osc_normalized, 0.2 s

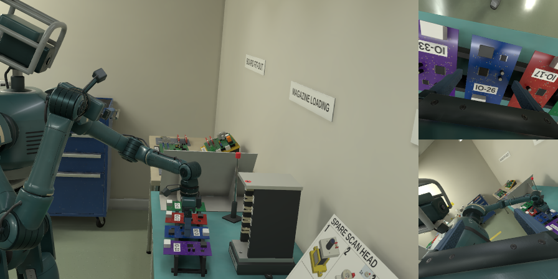R 316 -96 588, -24 96 -12, 89 17 -42, 110. L 485 320 95, 1 0 -100, -32 95 0, 110. Base. Camera 906 -1201 798, -23 95 -23, 97 25 8

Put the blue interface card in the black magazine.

[0.000, 0.000, 0.000, 0.000, 0.000, 0.000, -1.00, 0.001, 0.000, -0.072, 0.000, 0.000, 0.000, -1.00, 0.000, 0.000, 0.000]
